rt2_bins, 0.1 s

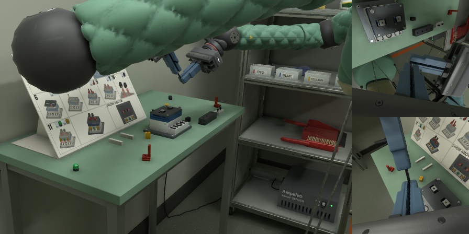R 604 210 987, 0 82 -57, 100 0 0, 3. L 603 245 1019, 0 -57 -82, 0 -82 57, 3. Base. Camera -243 906 1224, 74 -59 -32, -61 -79 4

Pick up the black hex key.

0 128 128 128 128 129 127 196 128 128 128 128 128 128 255 128 128 128
